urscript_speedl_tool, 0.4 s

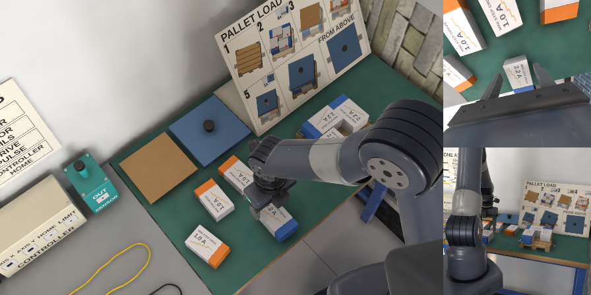R 33 1046 434, 0 100 0, 79 0 61, 68. Camera 1108, -6 87 49, 100 7 0

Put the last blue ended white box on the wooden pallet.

speedl(in_tool([-0.002, -0.005, 0.079, 0.00, 0.00, 0.00]), a=5)
rq_move(96)
